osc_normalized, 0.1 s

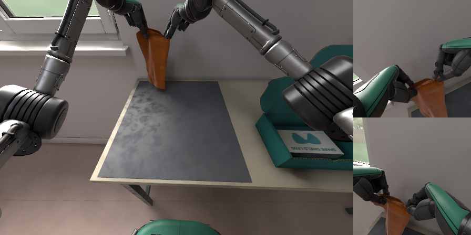R 762 72 256, 23 56 -79, 96 2 29, 0, tips 15 38 125, 25 47 125, 3 45 125, -10 43 56, -22 42 51. L 756 158 258, 28 -27 -92, -96 -1 -28, 0, tips 14 -39 125, 17 -52 126, 7 -45 63, -10 -43 56, -22 -42 51. Base. Head 3 34. Camera 191 5 394, 67 5 -74, 6 -100 -1

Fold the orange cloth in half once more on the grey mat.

[0.007, -0.001, -0.002, -0.002, -0.005, -0.002, 1.00, 0.000, 0.000, 0.000, 0.000, 0.000, 0.000, 0.000, 0.000, 0.000, 0.000, 0.000, 0.000, 0.000, 0.000, 0.000, 0.006, 0.001, 0.000, -0.001, -0.012, -0.002, 1.00, 0.000, 0.000, 0.000, 0.000, 0.000, 0.000, 0.000, 0.000, 0.000, 0.000, 0.000, 0.000, 0.000, 0.000, 0.000, 0.000, 0.000, 0.000, 0.000, 0.000]
